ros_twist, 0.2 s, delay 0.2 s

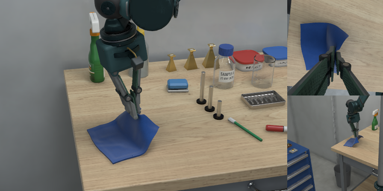R 781 266 100, -9 -15 -99, -50 -85 17, 3. Camera 153 1195 734, 48 -74 -47, -84 -54 0

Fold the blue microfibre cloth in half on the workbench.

twist: {linear: {x: 0.069, y: 0.112, z: -0.011}, angular: {x: -0.19, y: 0.13, z: -0.01}}
gripper: {position: 0.000}
